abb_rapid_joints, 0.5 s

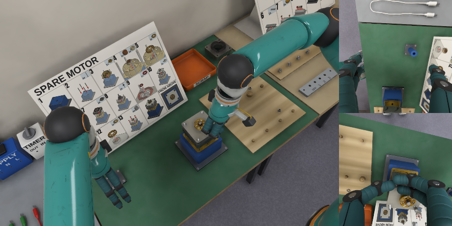R joints 125 58 -69 108 102 -93 -10, 478 -69 126, 9 6 -99, 1 100 6, 0, tips 0 -9 129, 12 4 128, -12 10 132. L joints 132 64 -82 74 -73 101 25, 596 225 173, 0 0 -100, 97 -25 0, 126, tips 0 76 146, 12 -74 147, -12 -74 147. Torso joints 358. Base. Camera 277 262 778, 44 -36 -82, -75 -65 -11
T_ROB_R: MoveAbsJ [124.6,57.8,-69.2,107.9,101.8,-93.1,-10.1], vmax, fine, tool0;
T_ROB_R: g_MoveTo 0.0;
T_ROB_R: Set_thumb [0.0,-9.3,129.4];
T_ROB_R: Set_index [11.5,3.9,128.4];
T_ROB_R: Set_middle [-11.5,9.8,131.9];
T_ROB_L: MoveAbsJ [131.6,63.9,-81.8,73.5,-73.3,100.8,25.2], vmax, fine, tool0;
T_ROB_L: g_MoveTo 126.1;
T_ROB_L: Set_thumb [0.0,75.7,145.8];
T_ROB_L: Set_index [11.5,-74.1,146.6];
T_ROB_L: Set_middle [-11.5,-73.9,146.6];
Set_torso [357.5];
Set_base [0.0,0.0,0.0];

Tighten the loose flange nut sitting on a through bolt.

T_ROB_R: MoveAbsJ [122.6,57.7,-65.8,107.6,100.6,-95.8,-76.2], vmax, fine, tool0;
T_ROB_R: g_MoveTo 8.1;
T_ROB_R: Set_thumb [0.0,-13.3,129.4];
T_ROB_R: Set_index [11.5,11.0,129.4];
T_ROB_R: Set_middle [-11.5,13.0,131.0];
T_ROB_L: MoveAbsJ [132.1,63.9,-81.7,73.4,-73.3,101.3,25.2], vmax, fine, tool0;
T_ROB_L: g_MoveTo 125.8;
T_ROB_L: Set_thumb [0.0,75.6,145.9];
T_ROB_L: Set_index [11.5,-74.0,146.7];
T_ROB_L: Set_middle [-11.5,-73.8,146.7];
Set_torso [353.7];
